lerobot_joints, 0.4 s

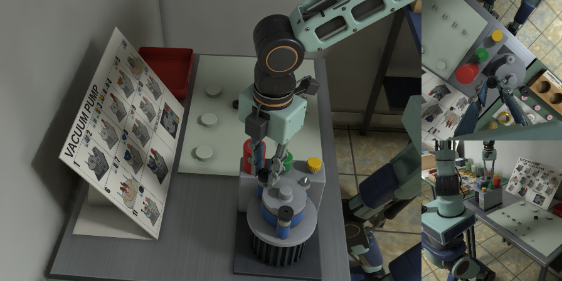R joints -47 22 -41 107 17 58 135, 467 102 208, 0 0 -100, -69 72 0, 25. Torso joints 350. Base. Camera 602 641 873, -4 -68 -73, -100 9 -2
{"j1.pos": -46.7, "j2.pos": 22.0, "j3.pos": -40.9, "j4.pos": 106.8, "j5.pos": 16.9, "j6.pos": 57.6, "j7.pos": 134.7, "grip.pos": 18, "t1.pos": 350.3, "forward.pos": 0.0, "left.pos": 0.0, "turn_left.pos": 0.0}

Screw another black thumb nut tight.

{"j1.pos": -46.3, "j2.pos": 21.8, "j3.pos": -40.5, "j4.pos": 106.8, "j5.pos": 16.7, "j6.pos": 57.5, "j7.pos": 132.9, "grip.pos": 0, "t1.pos": 350.3, "forward.pos": 0.1, "left.pos": 0.0, "turn_left.pos": 0.0}
